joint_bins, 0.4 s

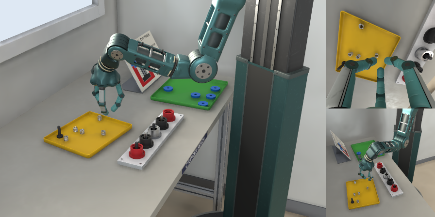R joints 34 10 102 -27 -82 -140, 385 -262 920, -1 0 -100, -22 98 1, 22, tips 0 -19 152, 17 10 152, -17 10 152. Torso joints 781. Base. Camera 1043 892 1576, -55 -71 -45, -79 61 1

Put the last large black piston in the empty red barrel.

129 178 46 148 174 102 37 128 128 128 128 128 128 128 128 128 128 128 128 128
